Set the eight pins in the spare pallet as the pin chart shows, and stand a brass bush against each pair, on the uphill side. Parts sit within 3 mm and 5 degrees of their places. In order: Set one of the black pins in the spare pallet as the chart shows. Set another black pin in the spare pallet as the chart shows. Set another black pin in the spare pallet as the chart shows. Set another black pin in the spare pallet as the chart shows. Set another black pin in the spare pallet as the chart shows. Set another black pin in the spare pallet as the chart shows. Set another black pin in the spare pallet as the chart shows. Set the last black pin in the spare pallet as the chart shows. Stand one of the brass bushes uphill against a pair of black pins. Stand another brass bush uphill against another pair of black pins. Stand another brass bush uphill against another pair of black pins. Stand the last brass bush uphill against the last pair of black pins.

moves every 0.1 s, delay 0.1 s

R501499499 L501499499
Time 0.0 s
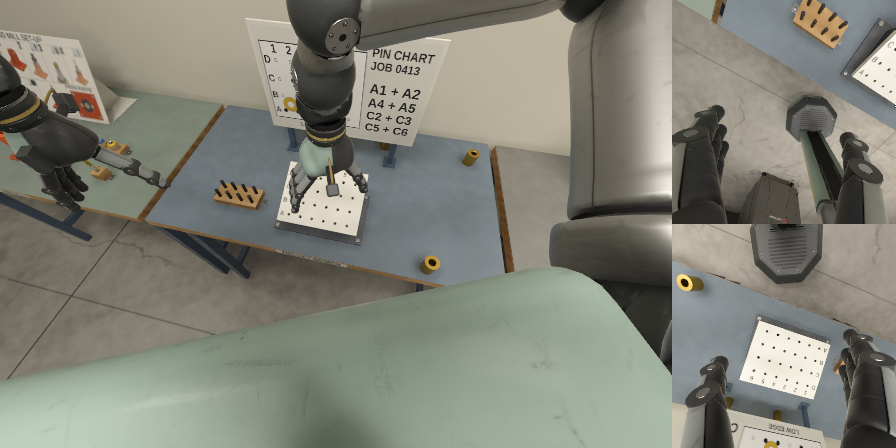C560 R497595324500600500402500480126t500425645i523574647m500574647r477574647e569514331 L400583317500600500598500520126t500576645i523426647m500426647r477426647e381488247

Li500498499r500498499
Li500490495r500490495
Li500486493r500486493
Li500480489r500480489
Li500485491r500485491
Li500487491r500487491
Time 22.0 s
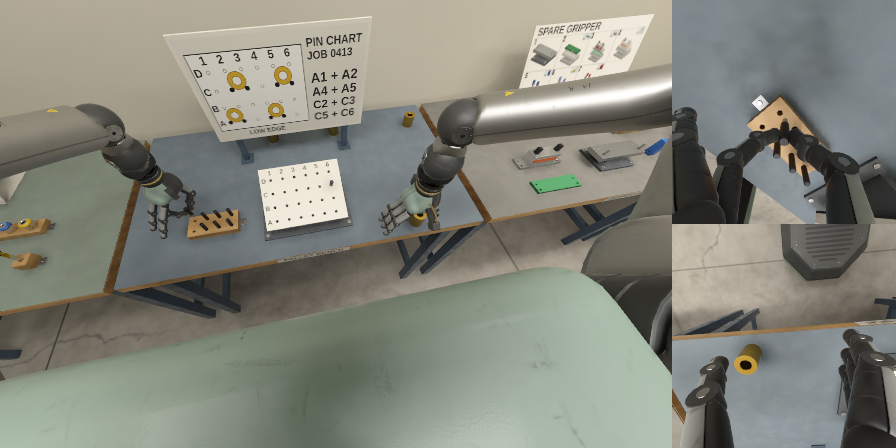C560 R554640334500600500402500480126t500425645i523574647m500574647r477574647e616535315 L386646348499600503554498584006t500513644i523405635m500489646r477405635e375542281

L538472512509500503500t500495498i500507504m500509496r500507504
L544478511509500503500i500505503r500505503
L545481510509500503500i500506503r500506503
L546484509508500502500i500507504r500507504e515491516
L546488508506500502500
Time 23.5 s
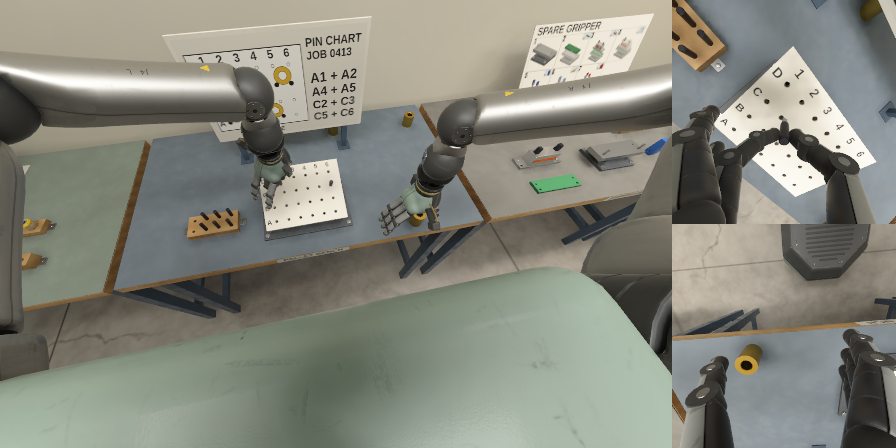C560 R553640334500600500402500480126t500425645i523574647m500574647r477574647e615535315 L462628360489595529555481582007t500514644i523422645m500489646r477422645e408532306

L550499500502500501500e552491513
L548499500502500501500e548495509
L538505503502501500500
L524512506
L509516506t500493498m500510496
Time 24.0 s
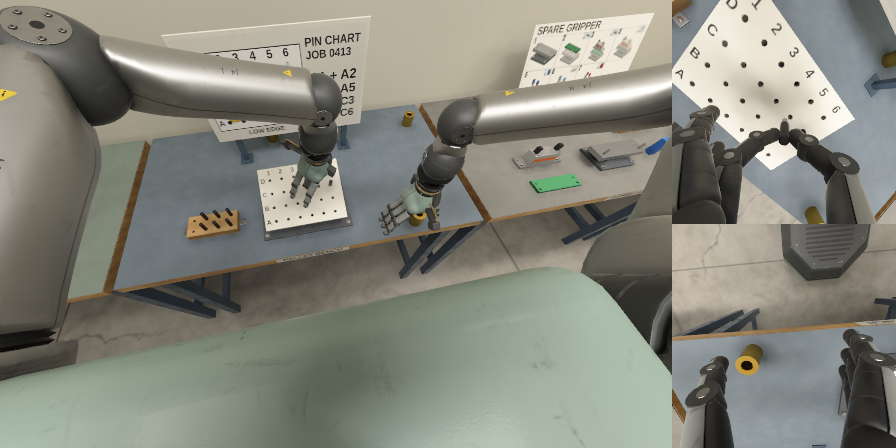C560 R553640334500600500402500480126t500425645i523574647m500574647r477574647e615535315 L487629362488594532555479581007t500514644i523422645m500489646r477422645e432530312

L501517505t500494498m500509497
L498510502
L499502500501500500500
Lm500510496
hold
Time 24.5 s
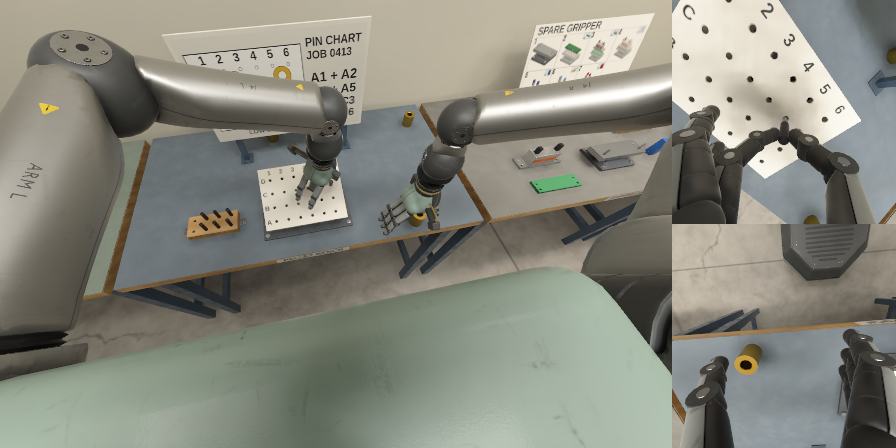C560 R553640334500600500402500480126t500425645i523574647m500574647r477574647e615535315 L489635364489594533555479581007t500513645i523422645m500488646r477422645e437535313

hold
hold
L498499498
L497499498
hold
hold
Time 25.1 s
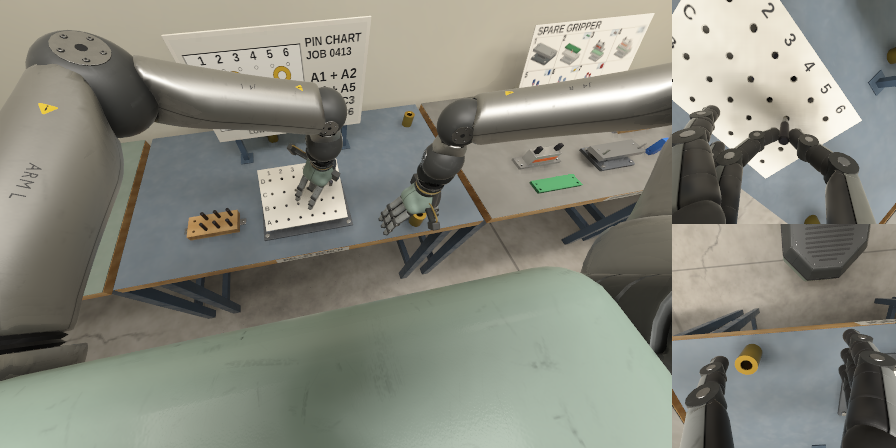C560 R553640334500600500402500480126t500425645i523574647m500574647r477574647e615535315 L488635364489594533555479580007t500513645i523422645m500488646r477422645e436535313

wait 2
L500500500501500499500
L500501501
L499502500
L499501500
L499501500
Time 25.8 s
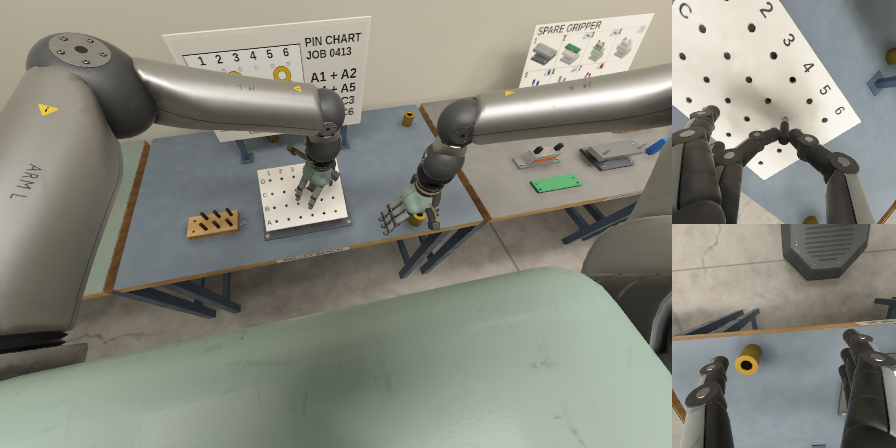C560 R553640334500600500402500480126t500425645i523574647m500574647r477574647e615535315 L488636365489594533555478580007t500513645i523422645m500488646r477422645e436536313

L499502499
L499502499
L499501500
L499501500
L499502500
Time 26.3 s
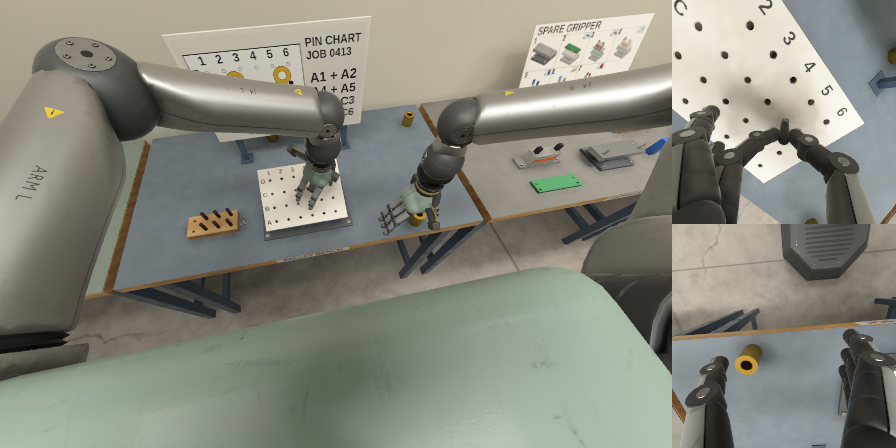C560 R553640334500600500402500480126t500425645i523574647m500574647r477574647e615535315 L488637365489594533555478580007t500513645i523422645m500488646r477422645e436537313

L499502500
L499502500
L499502500
L499502500
L499502500
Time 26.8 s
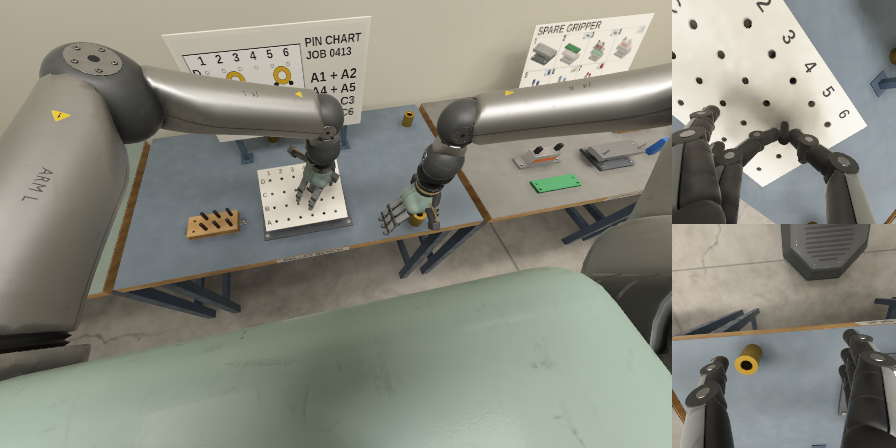C560 R553640334500600500402500480126t500425645i523574647m500574647r477574647e615535315 L488639366489594533555478580007t500513645i523422645m500488646r477422645e437538313

L499502499
L499502499
L499501500
Lm500511496
Lt500492497m500513494
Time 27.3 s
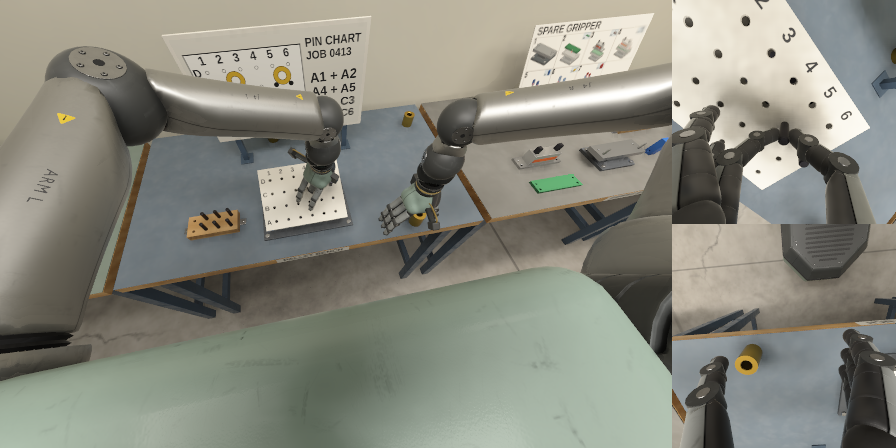C560 R553640334500600500402500480126t500425645i523574647m500574647r477574647e615535315 L488640367489594534555477580007t500513644i523422645m500488646r477422645e437539314

Lt500491496m500515493
Lt500489495m500517492
L499499499t500495498m500509497
Lt500501500m500500501
Lm500499500
Lt500501500
Lt500501500m500499499
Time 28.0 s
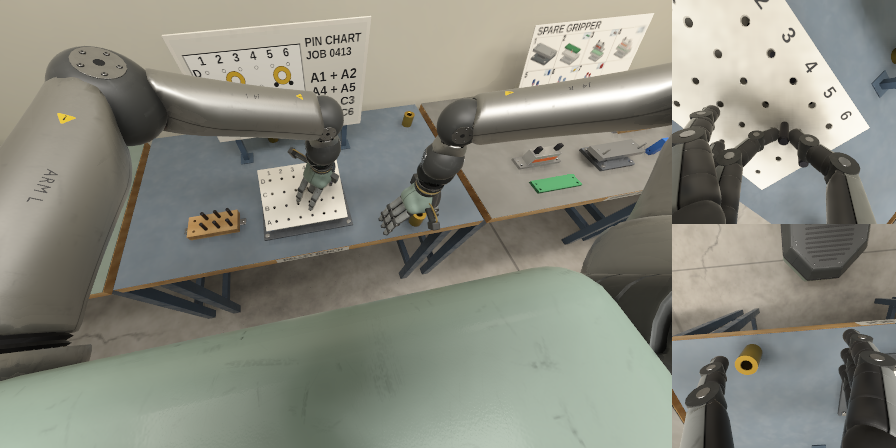C560 R553640334500600500402500480126t500425645i523574647m500574647r477574647e615535315 L488640367489594533555478580009t500514644i523422645m500487647r477422645e437539313

Lt500502500
Lt500506500i500498499m500495500r500498499
Lt500508500i500488494m500491500r500488494
Li500486492m500493500r500486492
Li500486492r500486492
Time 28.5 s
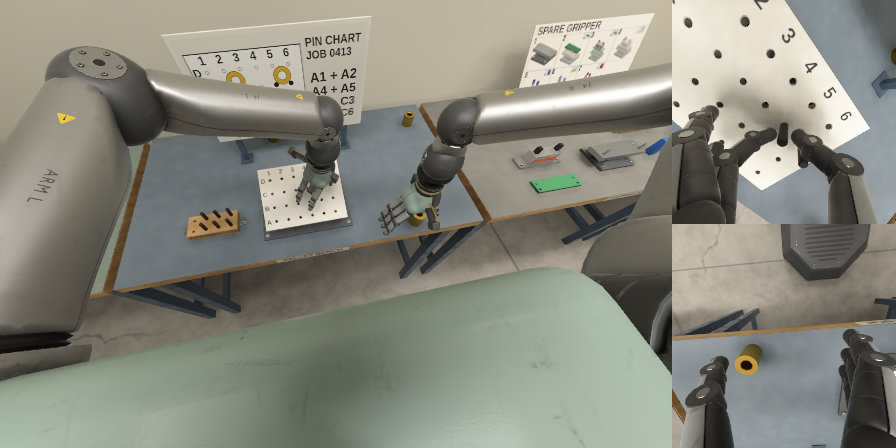C560 R553640334500600500402500480126t500425645i523574647m500574647r477574647e615535315 L488640367489594534555478580019t500519644i523419643m500483646r477419643e437539313

Li500487491r500487491
Li500490492r500490492
L500494496i500494494r500494494
L501485492i500496496r500496496
L492482489i500498498r500498498
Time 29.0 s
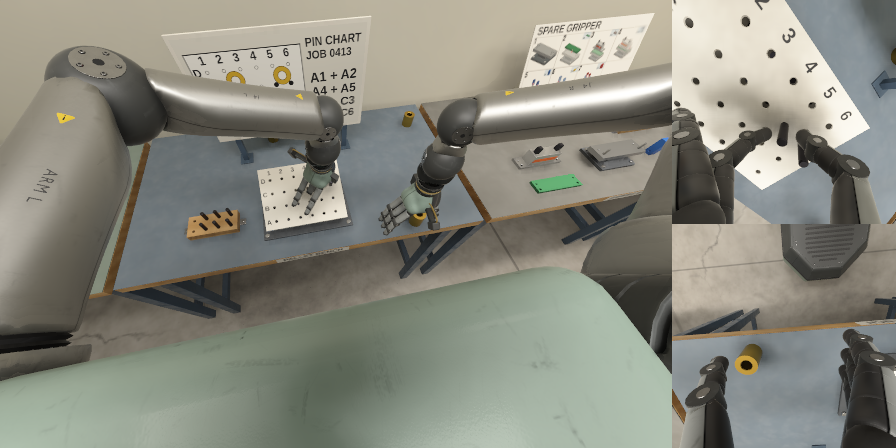C560 R553640334500600500402500480126t500425645i523574647m500574647r477574647e615535315 L488639366489594533555478580027t500523644i523401633m500479646r477401633e437538313

L476486488498500499500
L462492489496500498500
L452499491495500498500i500498498r500498498
L449504492495500499500
L450505492495500499500
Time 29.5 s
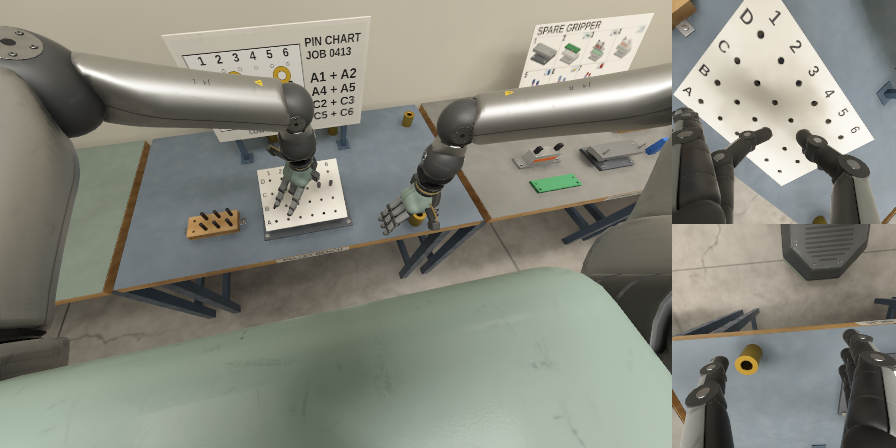C560 R553640334500600500402500480126t500425645i523574647m500574647r477574647e615535315 L474634361491595529555480581027t500523644i523403634m500478646r477403634e420533310

L451504492495500499500
L452504492495500499500e465499484
L450506492495500498500e467499483
L449507493495500498500
L449507493494500498500
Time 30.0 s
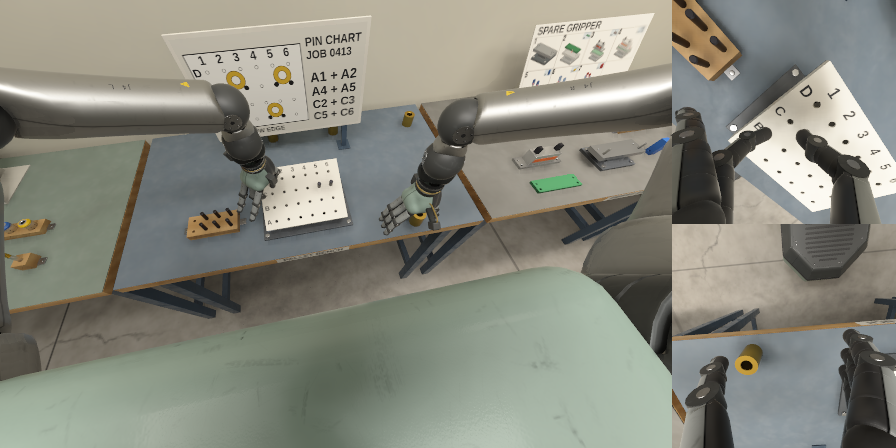C560 R553640334500600500402500480126t500425645i523574647m500574647r477574647e616535315 L444638357494598519554487583027t500523644i523404635m500478646r477404635e396533299

L449508492494500498500
L450508492495500499500
L450508493495500499500
L450508493494500499500
L450509492494500498500
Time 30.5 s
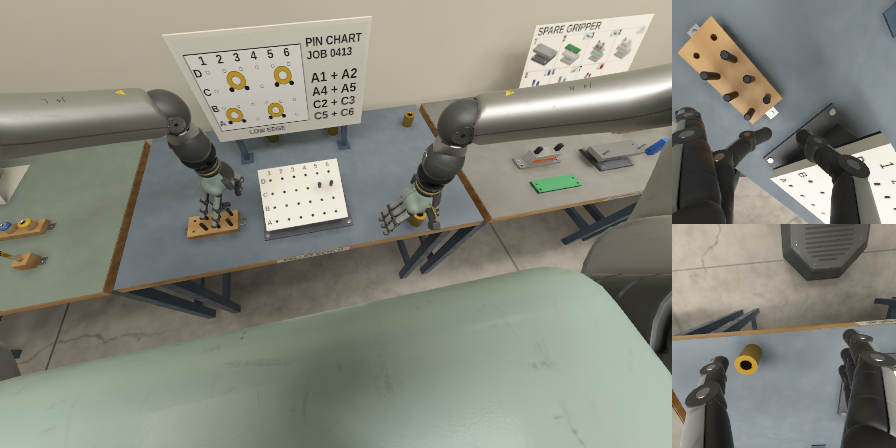C560 R553640334500600500402500480126t500425645i523574647m500574647r477574647e616535315 L419642353497599510554493584027t500523644i523404635m500478646r477405635e385535291

L453509492495500498500
L457508493495500499500
L467511494496500500500
L479519495e498517500
L490524497500500500500
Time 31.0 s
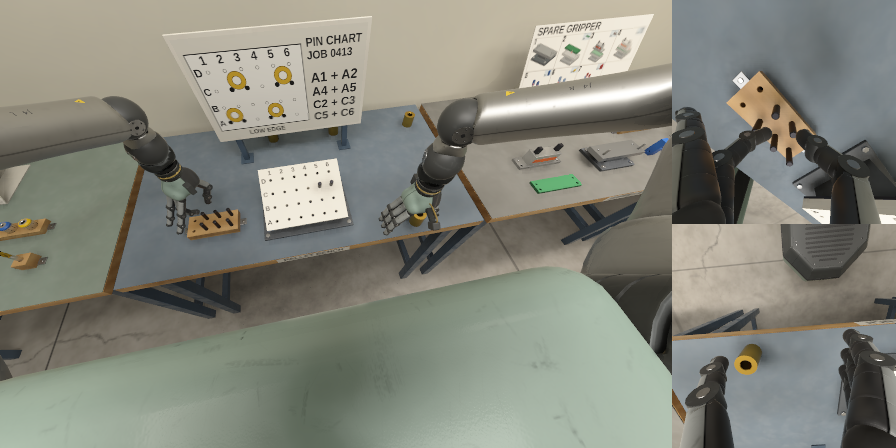C560 R554640334500600500402500480126t500425645i523574647m500574647r477574647e616535315 L396648350500600500554500584027t500523644i523404635m500478646r477405635e380539286

L496523498
L500515499
L501506499
hold
hold
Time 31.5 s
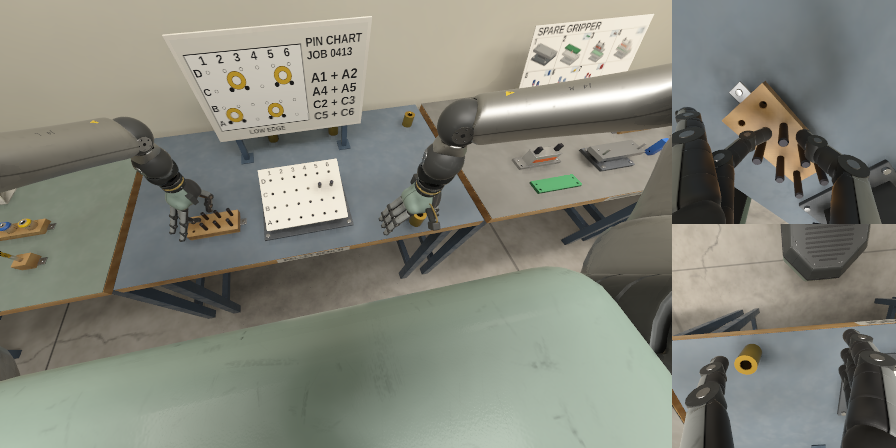C560 R554640334500600500402500480126t500425645i523574647m500574647r477574647e616535315 L393657349500600500554500584027t500523644i523404635m500478646r477405635e380546287

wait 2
L501499499
L502498500
hold
L500499499
hold
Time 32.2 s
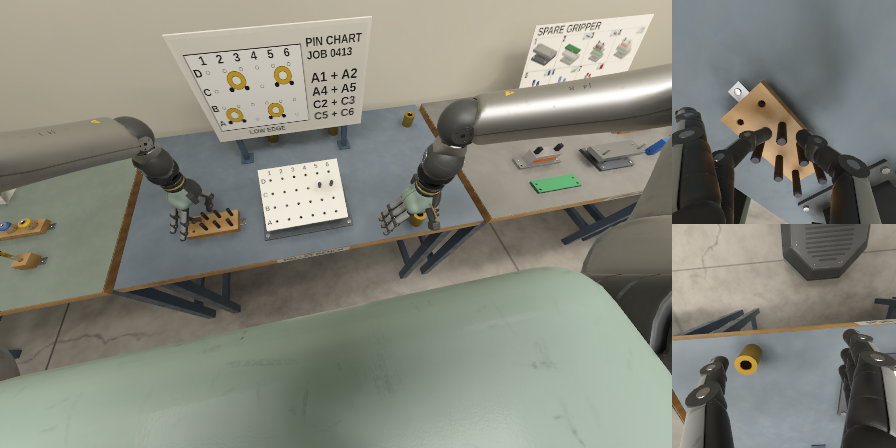C560 R553640334500600500402500480126t500425645i523574647m500574647r477574647e616535315 L393657349500600500554500584027t500523644i523404635m500478646r477405635e380546287

hold
L499500497t500498500i500493494m500503500r500493494
Lt500496500m500504500
L499499497m500504500
Lt500496500m500504500
Lt500496500m500504500
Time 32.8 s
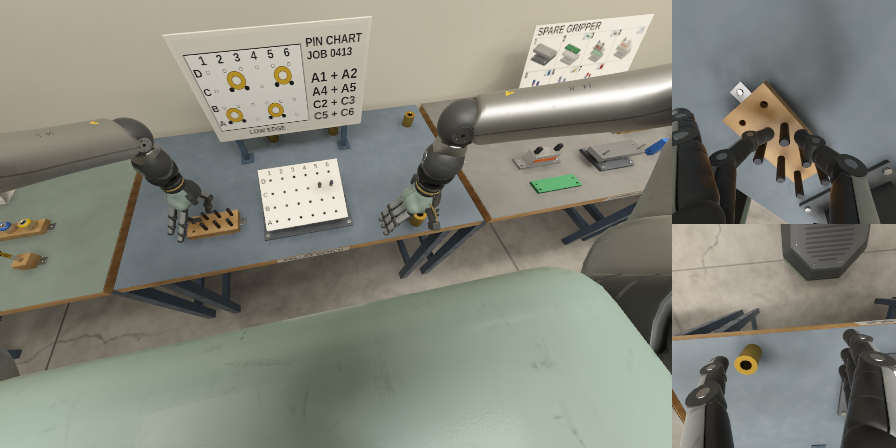C560 R553640334500600500402500480126t500425645i523574647m500574647r477574647e616535315 L393657349500600500554500584021t500520644i523400632m500482646r477400632e379546286

Lm500504500
Lt500496500m500504500
Lm500504500
Lt500496500m500504500
Lm500504500
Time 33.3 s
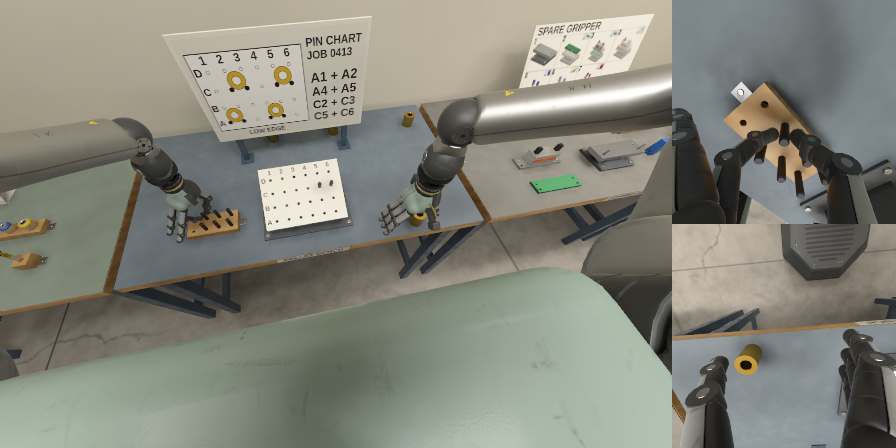C560 R553640334500600500402500480126t500425645i523574647m500574647r477574647e616535315 L393657349500600500554500584011t500516644i523400631m500487646r477400631e379546286

Lt500498499m500504498
L500498499t500493497i500501500m500513494r500501500
L500488499t500488495i500504503m500520490r500504503
L503475498t500487494i500506505m500520490r500506505
L512467494502500501500t500486494i500505504m500520490r500505504
L523466488503500501500i500504503r500504503
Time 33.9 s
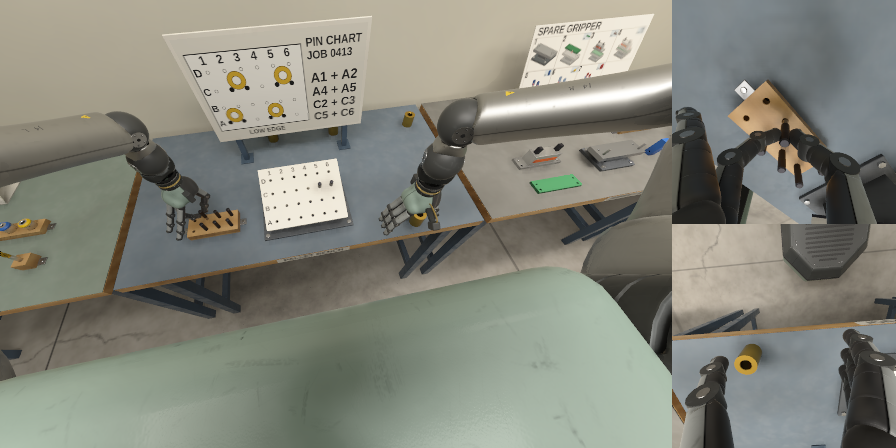C560 R554640334500600500402500480126t500425645i523574647m500574647r477574647e616535315 L393652348500600500554500584006t500514644i523406636m500490646r477406636e378543285

L533470483503500501500
L541473482504500501500i500503502r500503502
L545478484504500501500
L548481487504499501500e509490509
L549486491504500501500e517490517
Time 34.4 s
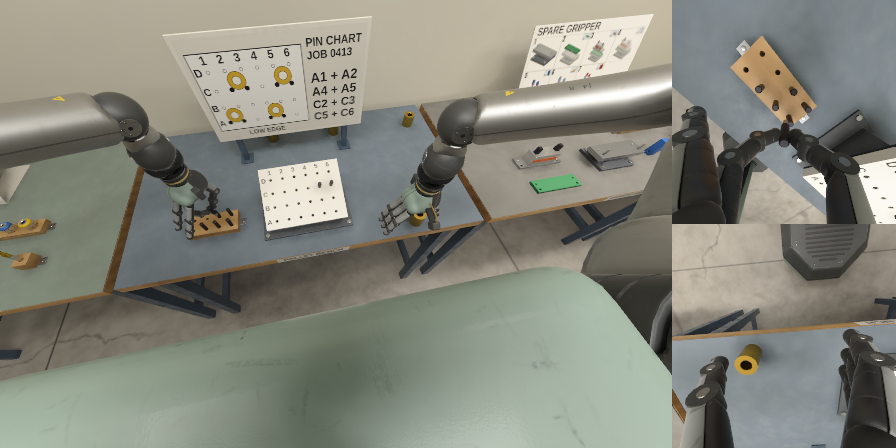C560 R554640334500600500402500480126t500425645i523574647m500574647r477574647e616535315 L412637341498600508554495584006t500513644i523411640m500490646r477411640e375535281

L552488493504500501500i500502501r500501501
L553490494505500502500
L554493496506500502500
L554497497506500501500i500503502
L553499500505500501500
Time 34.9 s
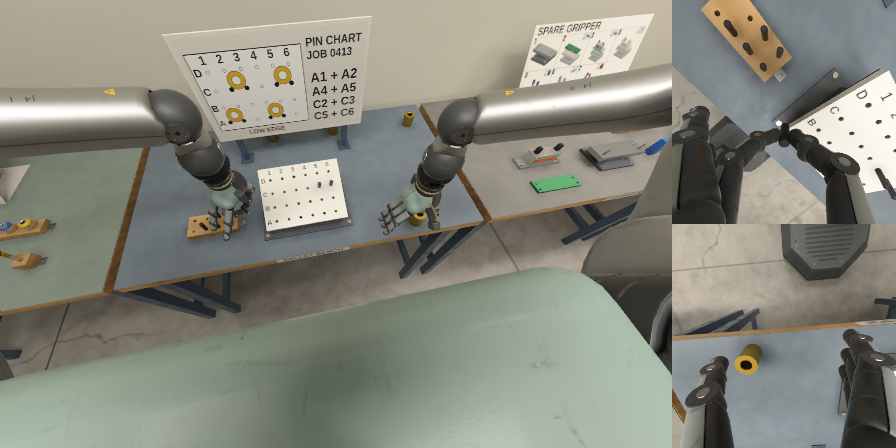C560 R553640334500600500402500480126t500425645i523574647m500574647r477574647e616535315 L440631338494598517554489583006t500513644i523413641m500490646r477412641e387531292

L551502501505500501500e545500529
L552505502505500501500i500501500r500498499e549498527
L551505502505500501500i500499499e554493523
L552504501505500501500i500500499e558495520
L551504502505500502500i500502501e555501516
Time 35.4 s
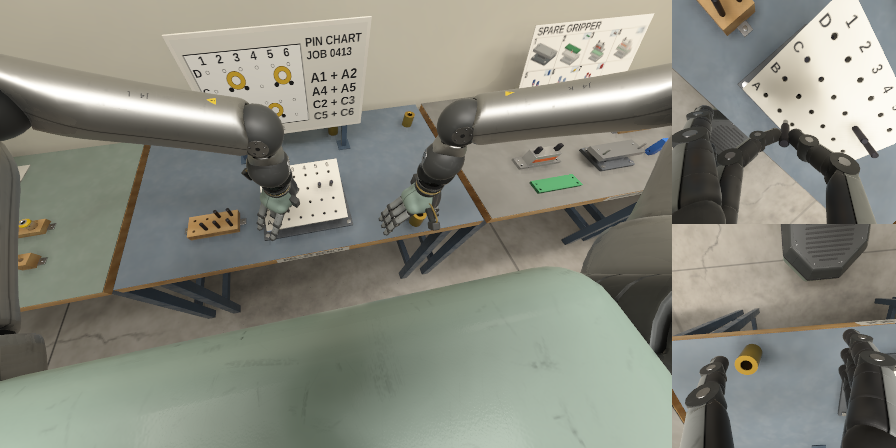C560 R553640334500600500402500480126t500425645i523574647m500574647r477574647e616535315 L469633339492596526554483582006t500513644i523416643m500490646r477412641e412529307

L548505502504500501500i500504502
L537510504503500501500i500505502
L526516506503500500500
L511518507
L501517506i500502501
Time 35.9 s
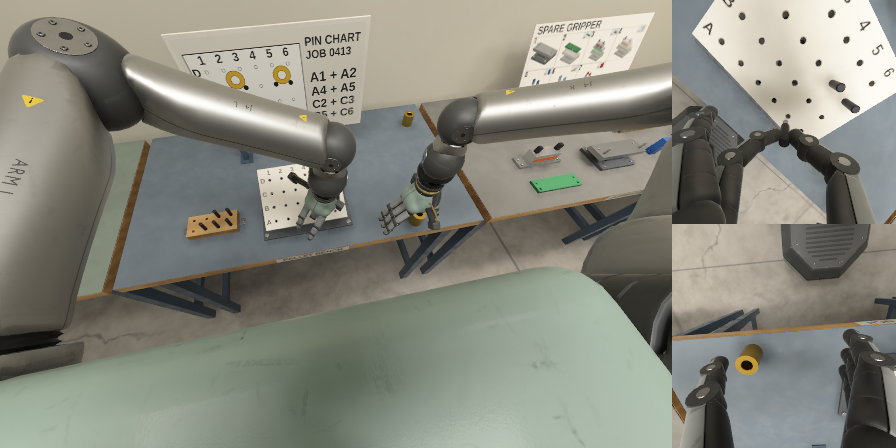C560 R553640334500600500402500480126t500425645i523574647m500574647r477574647e615534315 L492638342489594532555479581006t500513644i523421644m500490646r477411640e437533313

L498510503
L498503499
hold
hold
hold
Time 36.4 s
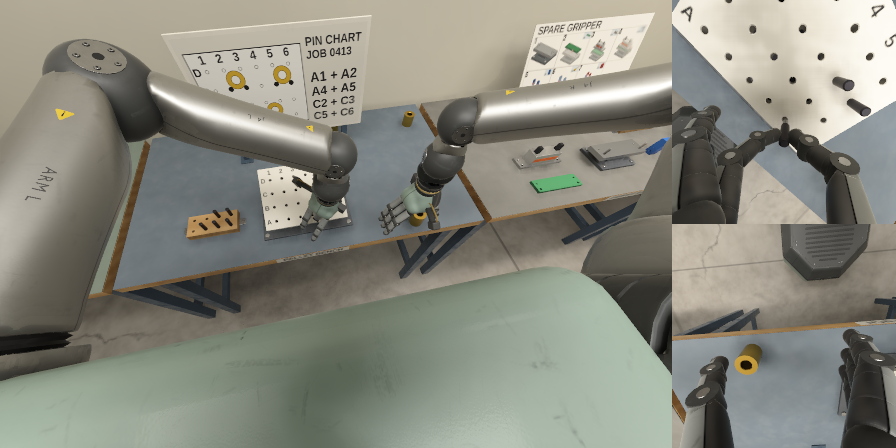C560 R553640334500600500402500480126t500425645i523574647m500574647r477574647e615534315 L492643344489594533555478581006t500513644i523423645m500490646r477411640e438537313

hold
hold
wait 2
L498500499501500501500
L498503499
L498504499501500501500
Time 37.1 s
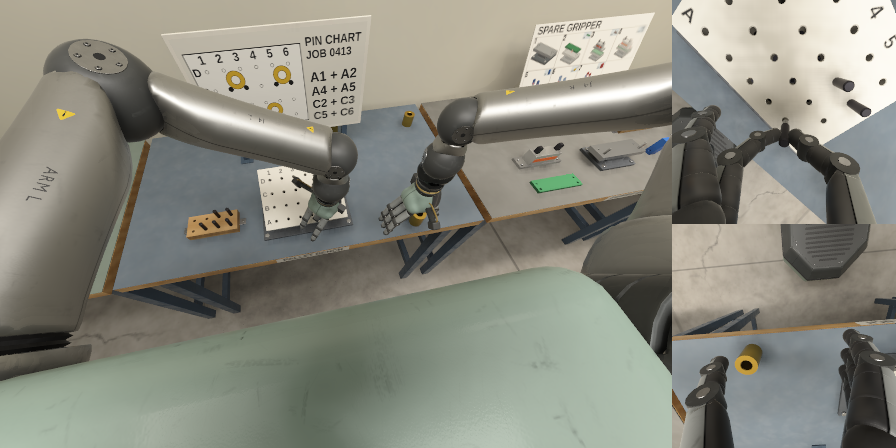C560 R553640334500600500402500480126t500425645i523574647m500574647r477574647e615534315 L492643344489594534555478581006t500513644i523423645m500490646r477411640e438537313

L499502500
L499501500
L499502499
L499502499
L499502500
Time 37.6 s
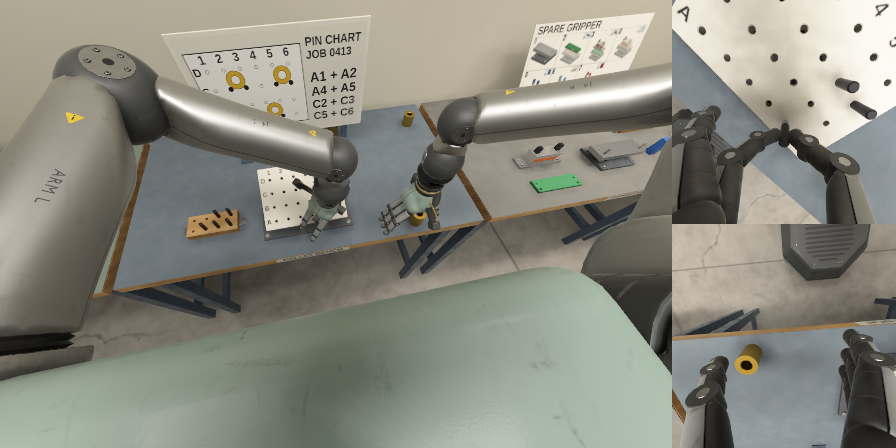C560 R553640334500600500402500480126t500425645i523574647m500574647r477574647e615534315 L492645345488593534555478580006t500513644i523423645m500490646r477411640e439538314

L499502500
L499502500
L498502500
L498502500
L499501500
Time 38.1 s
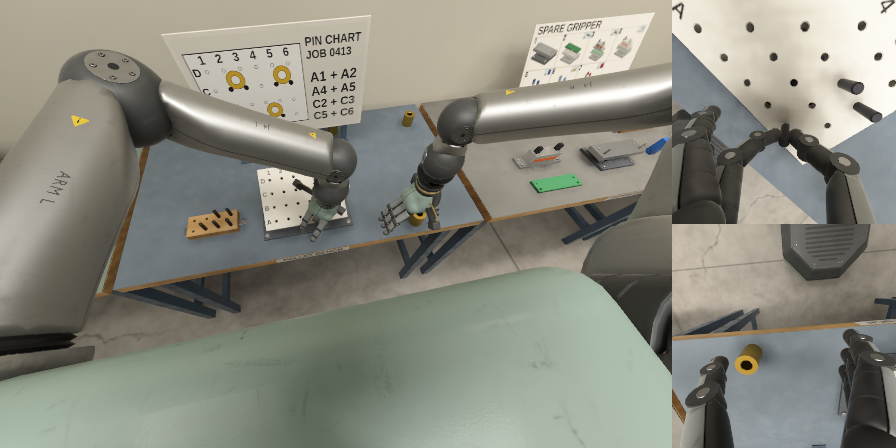C560 R553640334500600500402500480126t500425645i523574647m500574647r477574647e615534315 L491647345488593534555478581006t500513644i523423645m500490646r477411640e439539314

L499501500
L499502500
L499502500
L499502500
L499502500
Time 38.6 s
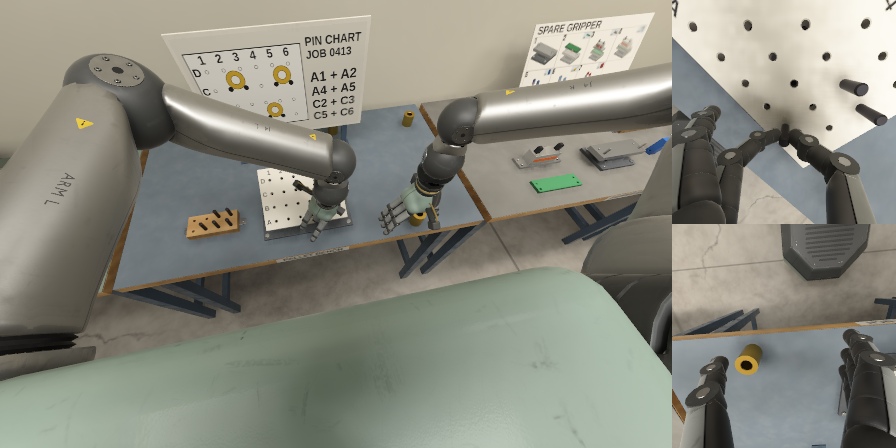C560 R553640334500600500402500480126t500425645i523574647m500574647r477574647e615534315 L491648346488593534555478580006t500513644i523423645m500490646r477411640e439540314

hold
hold
L499499499t500493497m500510496
Lt500499500m500501500
Lt500501500m500499500
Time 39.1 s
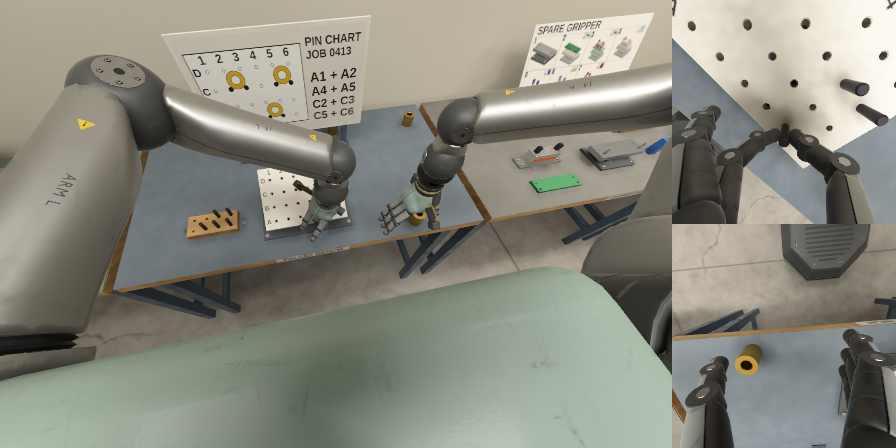C560 R553640334500600500402500480126t500425645i523574647m500574647r477574647e615535315 L491648346488593534555478580007t500514644i523423645m500489646r477411640e439541314

hold
Lt500501500
Lt500501500m500500499
Lt500505500i500498499m500495500r500499499
Lt500510500i500487493m500490500r500493495
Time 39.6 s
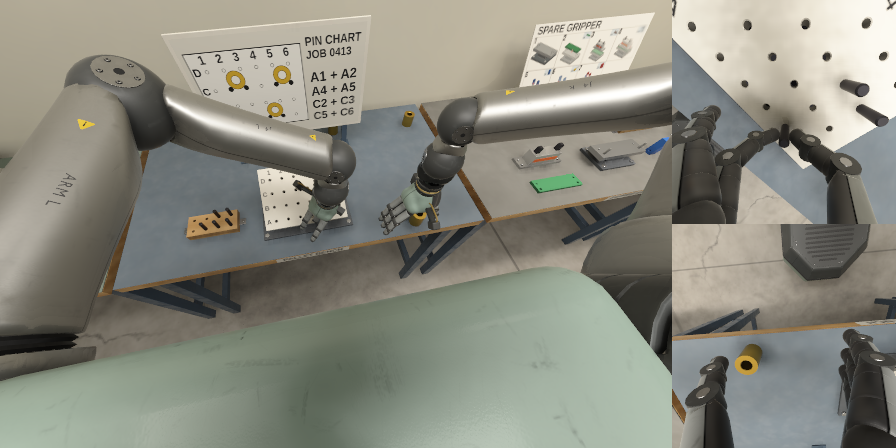C560 R553640334500600500402500480126t500425645i523574647m500574647r477574647e615534315 L491648346488593534555478580011t500516644i523423645m500487646r477411640e439541314

Lt500509500i500483491r500492494
Lt500505500i500484490r500492494
Li500488491r500493494
Li500492493r500493494
L500494497i500491492r500496497
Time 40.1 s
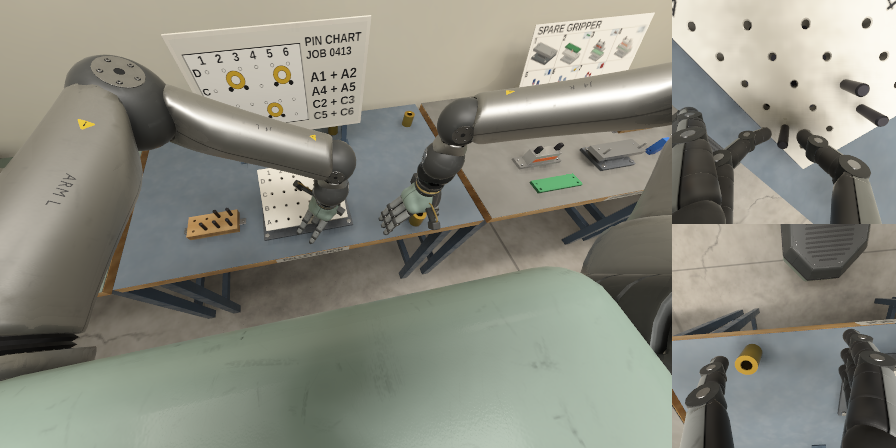C560 R553640334500600500402500480126t500425645i523574647m500574647r477574647e615534315 L491648346488593534555478580028t500524644i523405636m500478646r477402634e439541314

L500485493r500496496
L491481490
L475485490498500499500i500496496
L461491493496500498500i500496496
L451497497495500498500
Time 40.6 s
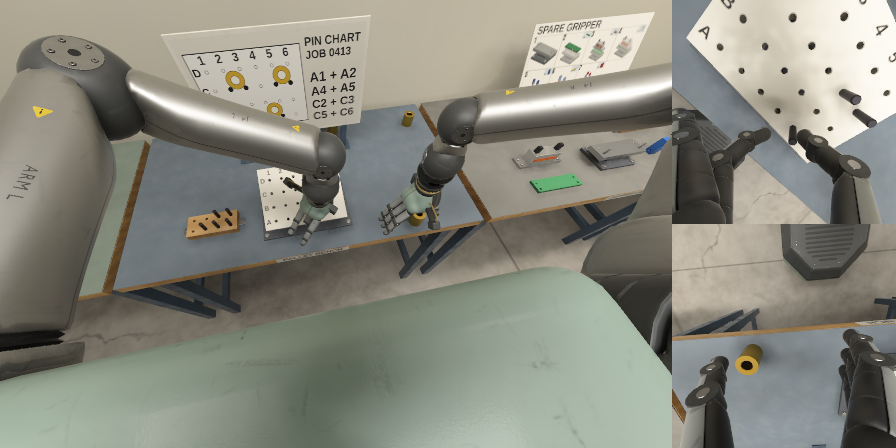C560 R553640334500600500402500480126t500425645i523574647m500574647r477574647e615534315 L484641343489594532555478581028t500524644i523401632m500478646r477398629e433536313

L448501498494500499500i500496496
L450501498494500499500
L450501497495500498500e455496482
L449501496495500498500
L450502496495500498500
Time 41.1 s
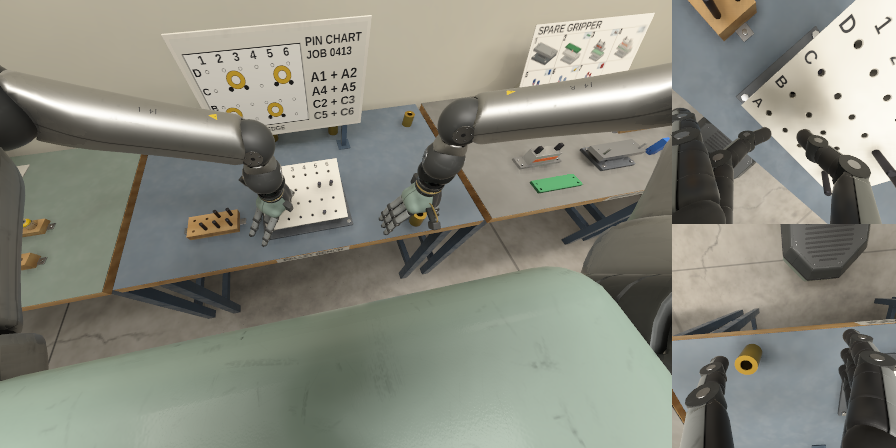C560 R553640334500600500402500480126t500425645i523574647m500574647r477574647e616535315 L455642341492597522554486583028t500524644i523401632m500478646r477398629e402533303

L450503496494500498500
L450503497494500498500
L449503499495500499500
L449502500495500499500
L451502499495500498500e475508478
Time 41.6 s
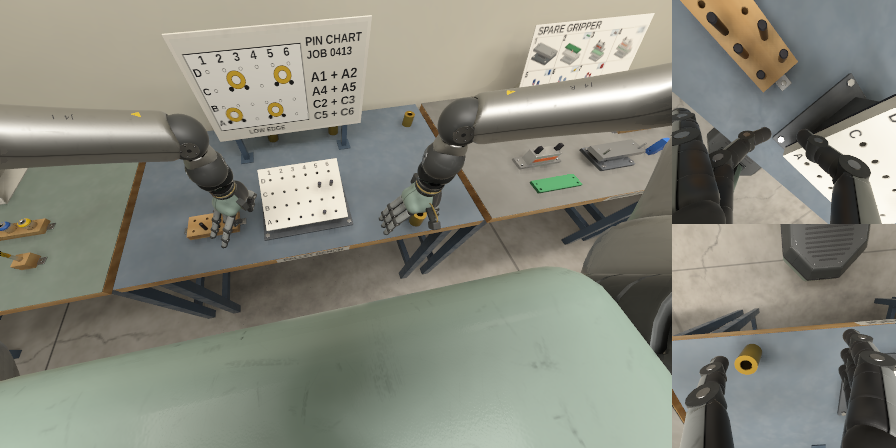C560 R553640334500600500402500480126t500425645i523574647m500574647r477574647e616535315 L428644341495599512554493584028t500524644i523401632m500478646r477398629e384534290

L451503497495500498500e477508478
L449503495495500498500e482506481
L451503496495500499500
L456504498495500499500
L465510499496500499500
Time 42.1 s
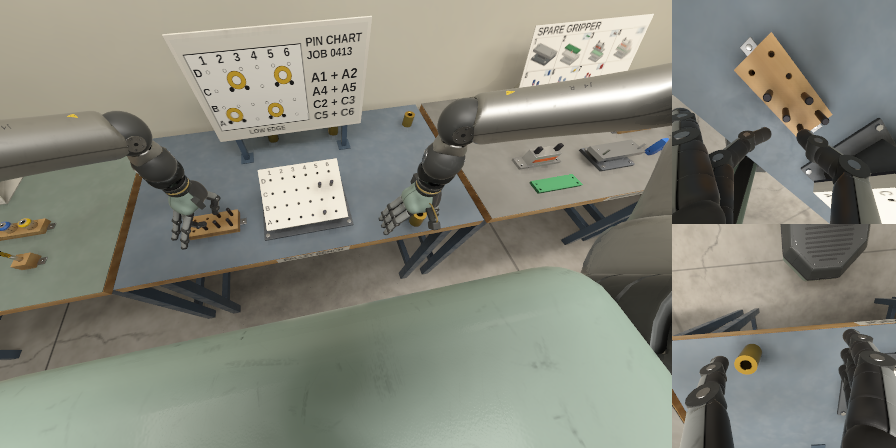C560 R554640334500600500402500480126t500425645i523574647m500574647r477574647e616535315 L404646339499600503554498584028t500524644i523401632m500478646r477398629e375537281

L478518499
L489522499
L495521499m500500501e502516504
L499515499e502516503
L501506499e501511501
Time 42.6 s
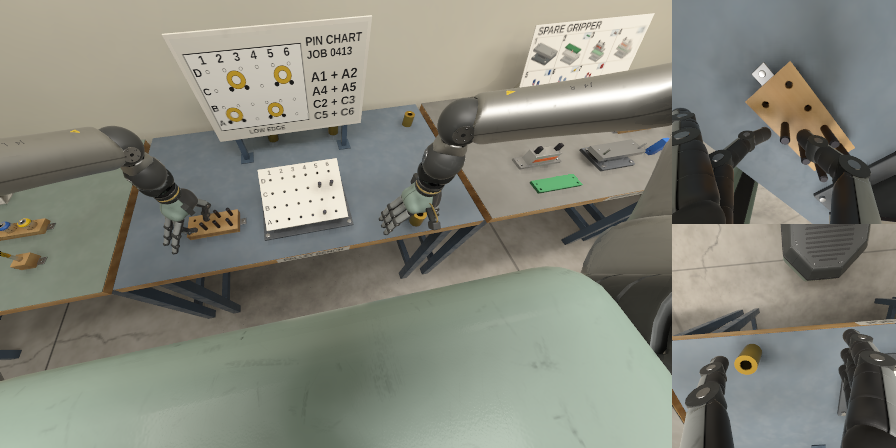C560 R554640334500600500402500480126t500425645i523574647m500574647r477574647e616534315 L394656339500600500554500584029t500524644i523401632m500477647r477398629e374542280

Lm500501500e501502502
L500499499
hold
L501500498t500498501i500497497m500504500
L502498499t500496501m500506500
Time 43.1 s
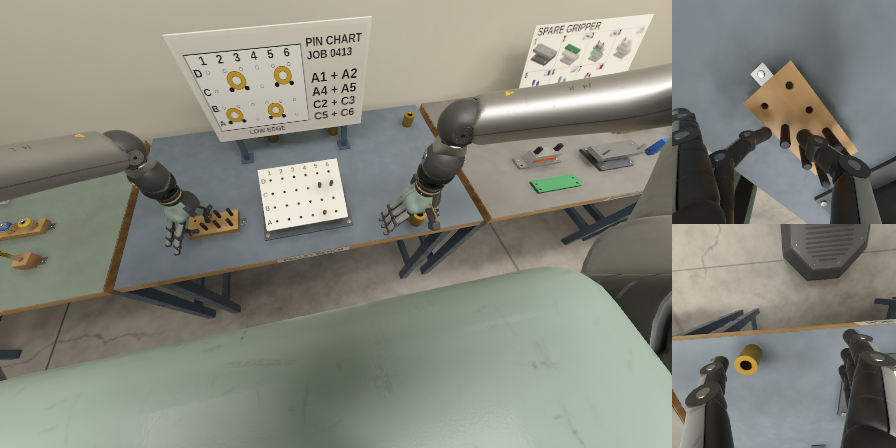C560 R553640334500600500402500480126t500425645i523574647m500574647r477574647e616535315 L394658339500600500554500584028t500524644i523401632m500478647r477398629e374545280

L502497499
Lt500495500m500506500
Lt500494500m500506500
Lt500494500m500506500
Lt500494500i500496496m500506500
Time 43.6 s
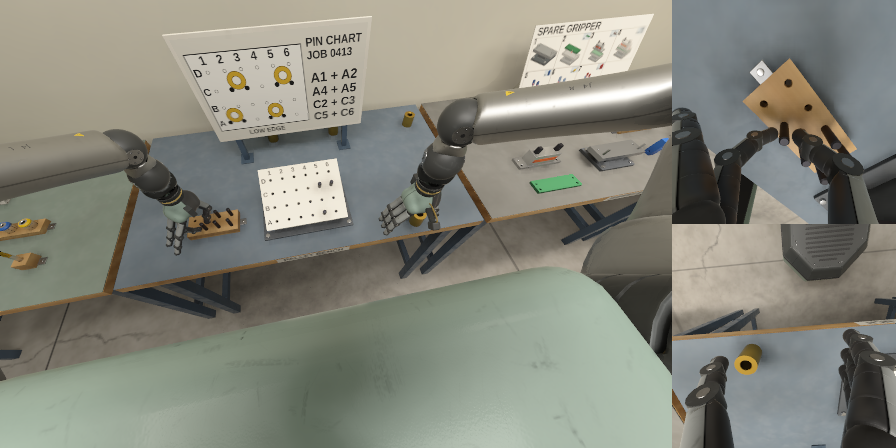C560 R553640334500600500402500480126t500425645i523574647m500574647r477574647e616535315 L395657339500600500554500584013t500518645i523402633m500487647r477398629e374545280

Lt500494500m500506500
Lt500497499m500505498
Lt500492496i500498498m500514493r500503503
Lt500487493i500501501m500522488r500505505
Lt500485493i500504503m500523488r500506505
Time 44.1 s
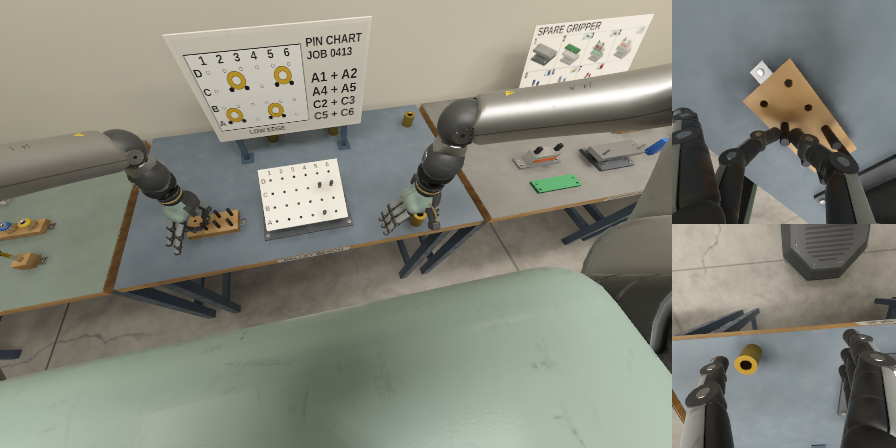C560 R553640334500600500402500480126t500425645i523574647m500574647r477574647e616535315 L395657339500600500554500584007t500514645i523403634m500490647r477399630e374545280

L500493499t500485493i500505504r500506505
L501482498t500487495i500506504m500520491r500506505
L506470496t500492497i500506504m500513494r500507505
L514463494t500493498m500511496r500507505
L525463492501500500500i500505503m500511495
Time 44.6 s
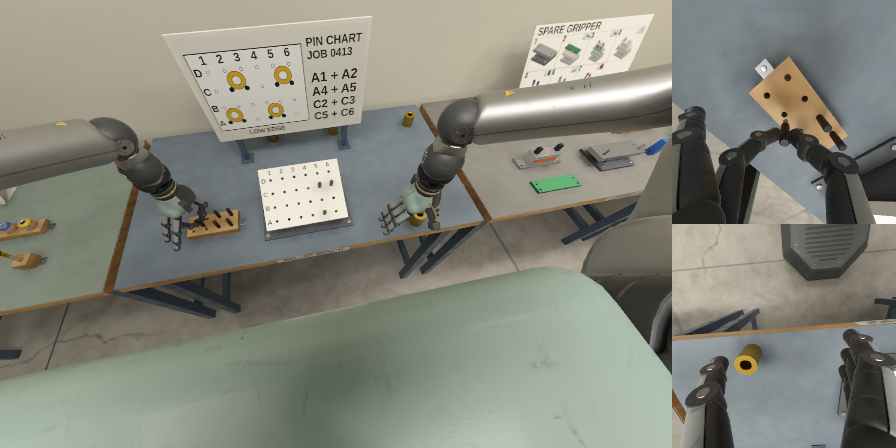C560 R554640334500600500402500480126t500425645i523574647m500574647r477574647e616535315 L397648338500600501554500584007t500514645i523410639m500490647r477408638e373541278

L538469493t500491497m500514494r500505503
L546478494501500501500t500490496i500504502m500516493
L551486497502500501500t500491497i500504502m500514494
L552491498504500501500t500493497m500512495r500503502e519493521
L553493497507500502500i500504502
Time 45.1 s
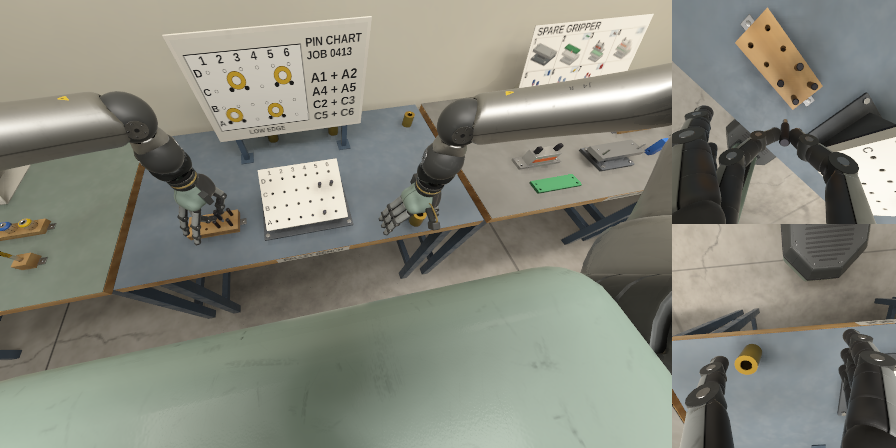C560 R553640334500600500402500480126t500425645i523574647m500574647r477574647e616535315 L419635336498600504554497584007t500514645i523416643m500490647r477414642e375535281

L552494498508500502500
L552496500508500502500i500503501r500500499
L552500501507500502500
L553502501507500502500i500502501r500500499
L551502502507500502500i500502501r500504502
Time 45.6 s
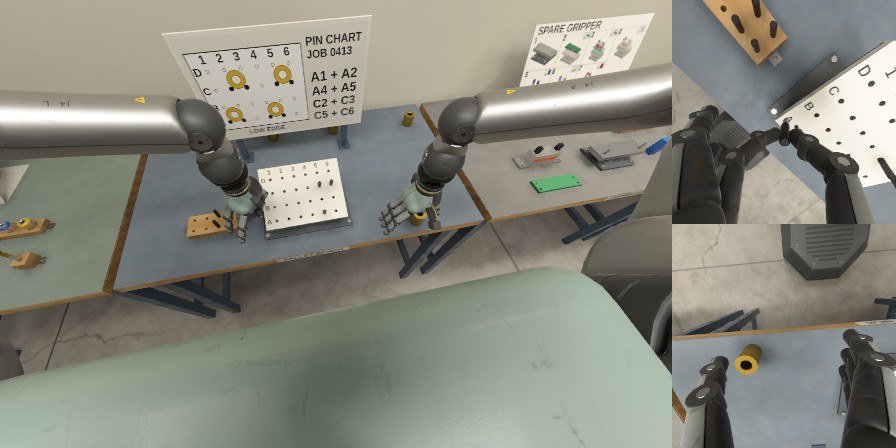C560 R553639334500600500402500480126t500425645i523574647m500574647r477574647e616534315 L448633337494598518554488583007t500514645i523421644m500490647r477416642e390533295

L553502501507500502500r500506503e551493528
L550501500506500502500e556486524
L550499501506500502500e556492520
L542503503506500501500
L533510506505500501500
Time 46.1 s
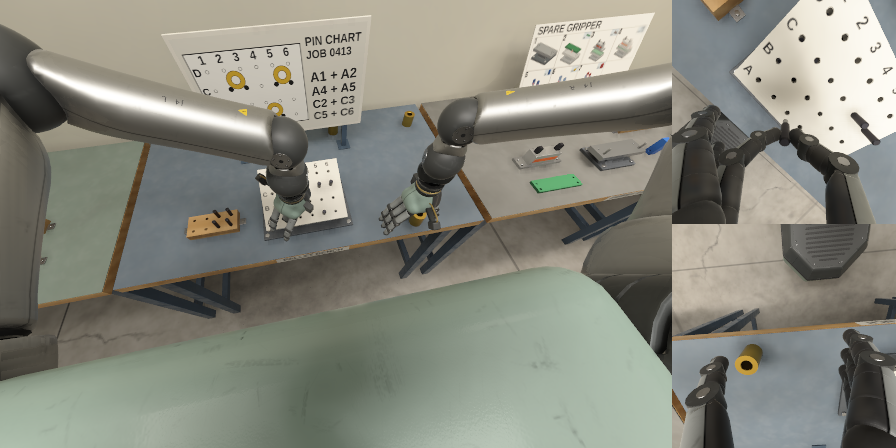C560 R553640334500600500402500480126t500425645i523574647m500574647r477574647e615534315 L476635338490595530555481581007t500514645i523422645m500490647r477422645e417530309

L519516507
L506518507
L499514504
L498506500501501500500
hold
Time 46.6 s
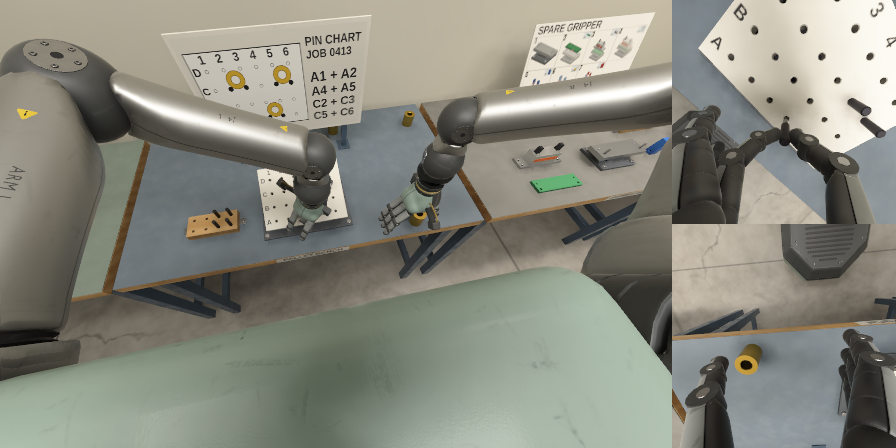C560 R553640334500600500402500480126t500425645i523574647m500574647r477574647e615534315 L483643342489594532555479581007t500514645i523422645m500490647r477422645e429537312

hold
hold
hold
hold
L499501500501500500500
L499503501503500500500
